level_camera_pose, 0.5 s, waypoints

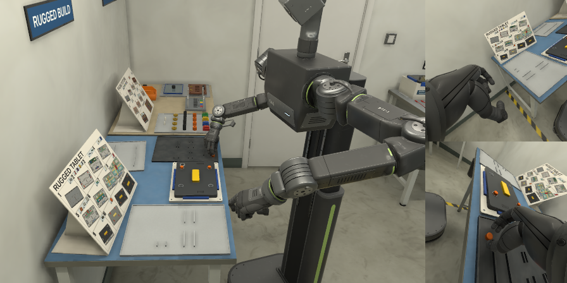R 31 843 1529, 3 100 -7, -45 -5 -89, 26, tips 13 20 104, 20 58 105, 5 59 105, -8 34 55, -18 32 50. L 110 568 708, 4 95 31, 99 0 -12, 26, tips 13 -13 90, 13 -66 92, 6 -36 62, -8 -34 55, -18 -32 50. Base. Camera 875, 1 46 89, 100 -3 0
R508711632503600493455495411026t500500500i500500500m500500500r500500500l500500500 L528642427504595531599500488026t500500500i500500500m500500500r500500500l500500500 B500500500

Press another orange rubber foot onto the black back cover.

R508713632502600493454494411025t500501500 L528642427504595530599500488025i500501500r500499499l499499499
